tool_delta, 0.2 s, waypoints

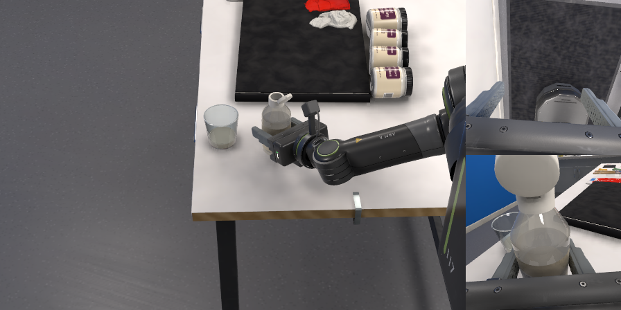R 43 1011 1203, -52 26 81, 84 0 54, 57. L -263 1014 294, 0 100 0, 0 0 100, 110. Camera 1081, -2 67 74, 100 3 0

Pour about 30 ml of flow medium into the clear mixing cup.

R489503502500500500495 L500500500500500500500
